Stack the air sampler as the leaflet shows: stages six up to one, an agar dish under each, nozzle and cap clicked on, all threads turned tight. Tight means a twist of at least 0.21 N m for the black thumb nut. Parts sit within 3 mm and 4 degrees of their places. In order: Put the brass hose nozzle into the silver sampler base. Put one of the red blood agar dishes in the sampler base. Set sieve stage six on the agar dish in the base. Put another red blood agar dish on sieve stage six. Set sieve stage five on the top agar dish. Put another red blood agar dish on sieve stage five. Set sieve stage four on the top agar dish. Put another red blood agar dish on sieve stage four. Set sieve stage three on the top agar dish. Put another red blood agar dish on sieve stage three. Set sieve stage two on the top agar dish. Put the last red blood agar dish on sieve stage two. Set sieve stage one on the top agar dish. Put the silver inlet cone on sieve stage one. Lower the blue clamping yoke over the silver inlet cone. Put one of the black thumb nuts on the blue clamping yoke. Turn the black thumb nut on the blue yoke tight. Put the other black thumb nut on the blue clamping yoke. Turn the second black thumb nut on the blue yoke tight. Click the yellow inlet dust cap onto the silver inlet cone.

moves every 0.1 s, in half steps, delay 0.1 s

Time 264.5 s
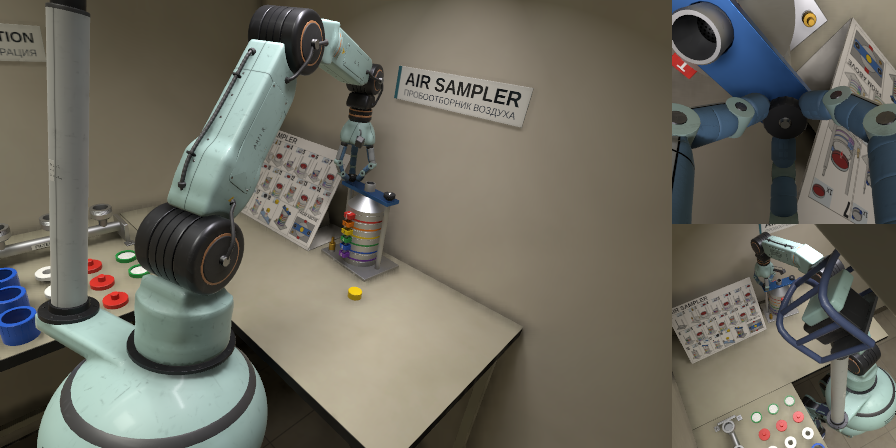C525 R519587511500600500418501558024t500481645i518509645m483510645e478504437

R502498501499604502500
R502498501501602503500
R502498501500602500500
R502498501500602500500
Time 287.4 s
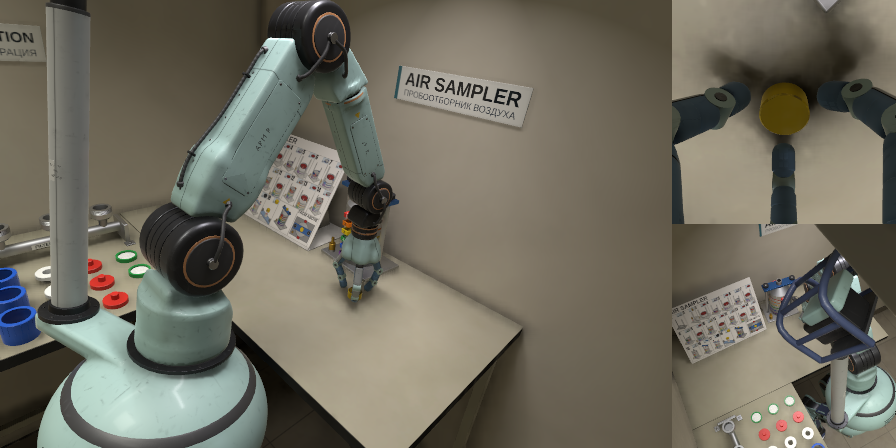C525 R524639454500600500582500443051t500467646i529517647m471516647e488502426

hold
R500500500
Rt500506500i494497500m506497500
Rt500512500i489494500m511494500
Rt500512500i489494500m511494500
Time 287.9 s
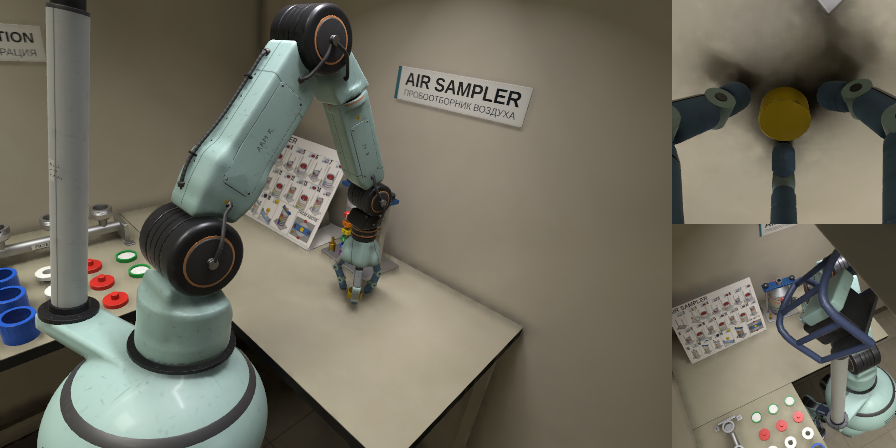C525 R524640454500600500582500443049t500468646i528516647m472516647e489503427

Rt500504500i497498499m503499499
Rt500505498i492495496m508495496
Rt500511495i485491492m516491492
Rt500516493i479488489m521488489
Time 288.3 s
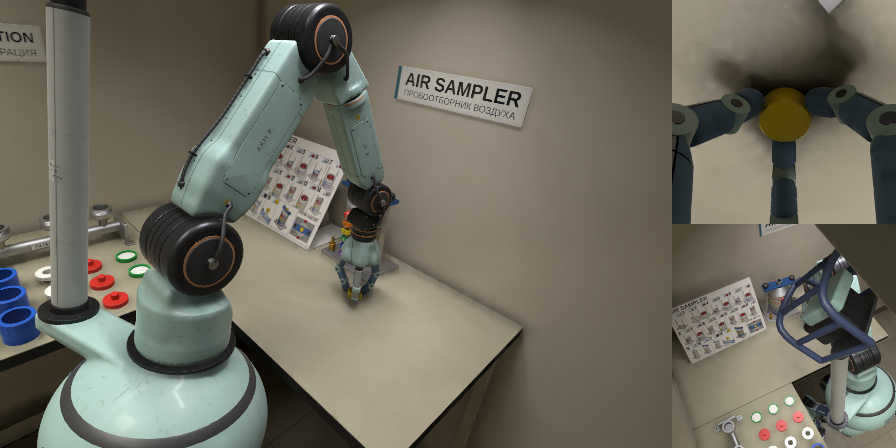C525 R524640454500600500582500443031t500477647i521512647m479512647e489503427

Rt500515493
Rm519489490
hold
hold
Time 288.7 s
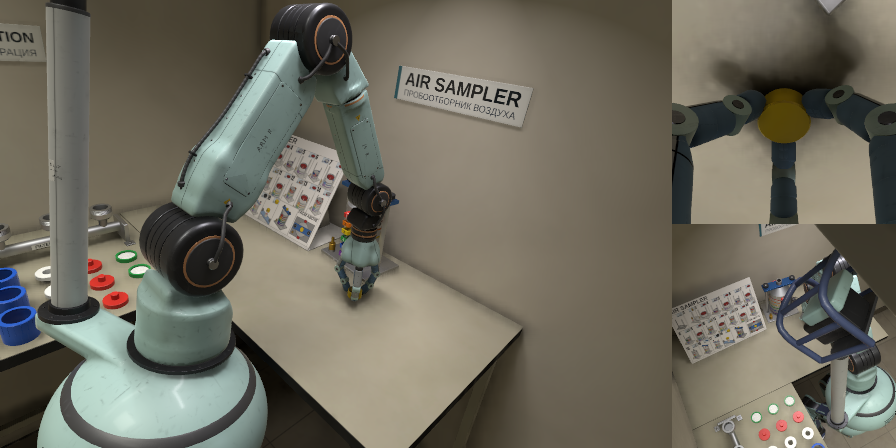C525 R524640454500600500582500443028t500478646i519511646m481511646e489503427

R500488500
R500474500
R501454503
R502438507
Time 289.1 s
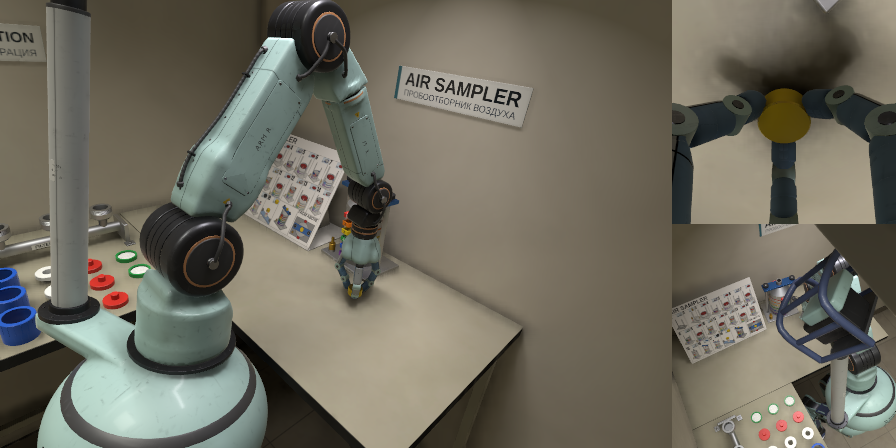C525 R524638454500600500582500443028t500478646i519511646m481511646e487501426

R501422515498498499500
R503412524498496499500
R503408530500496500500
R504406535500496500500
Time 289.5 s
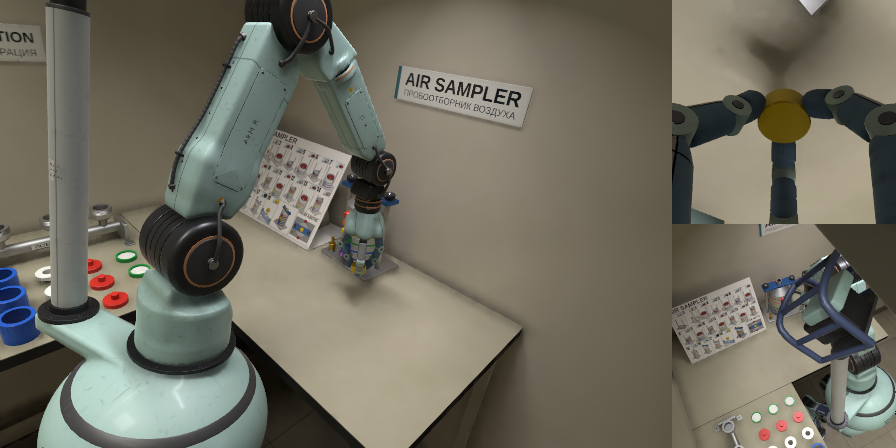C525 R525621457500600500583499445028t500478646i519511646m481511646e479495419

R505404537500494500500
R505406537
R505406537499496502500
R505410537500494500500
